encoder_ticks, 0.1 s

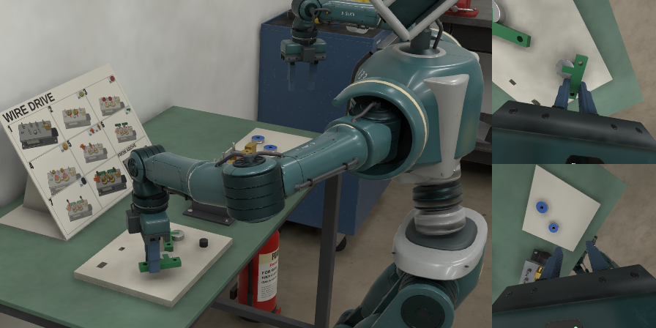R joints 106 73 -94 115 -80 99 -87, 387 -332 186, 0 0 -100, -77 -64 0, 45. L joints 91 75 -104 106 -93 77 74, 410 391 37, 0 0 -100, -68 73 0, 17. Torso joints 405. Base. Camera -234 1415 791, 37 -83 -41, -91 -42 3
3257,2877,983,3357,1134,3171,1060,45,3085,2904,863,3251,987,2927,2886,17,405,0,0,2048

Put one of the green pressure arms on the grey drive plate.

3257,2876,983,3357,1134,3171,1060,45,3113,2912,889,3262,1008,2978,2886,0,405,0,0,2048
